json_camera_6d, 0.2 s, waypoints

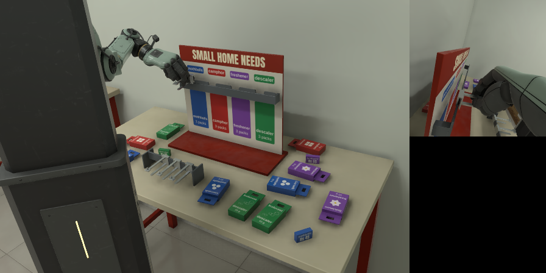R -80 -210 1423, 55 74 38, 58 -2 -82, 0, tips 21 53 146, 31 63 149, 8 60 147, -14 51 67. Base. Camera 1522, -9 -88 -47
{"arm": {"position": [-0.080, -0.210, 1.423], "rotation": [0.600, -0.668, 0.440, 0.579, -0.016, -0.815], "gripper": 0.000, "thumb": [0.021, 0.053, 0.146], "index": [0.031, 0.063, 0.149], "middle": [0.008, 0.060, 0.147], "ring": [-0.014, 0.051, 0.067]}, "base": [0.000, 0.000, 0.000]}

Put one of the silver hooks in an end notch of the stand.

{"arm": {"position": [-0.080, -0.206, 1.426], "rotation": [0.600, -0.668, 0.440, 0.580, -0.015, -0.814], "gripper": 0.000, "thumb": [0.022, 0.069, 0.139], "index": [0.028, 0.053, 0.145], "middle": [0.007, 0.054, 0.144], "ring": [-0.014, 0.051, 0.067]}, "base": [0.000, 0.000, -0.001]}
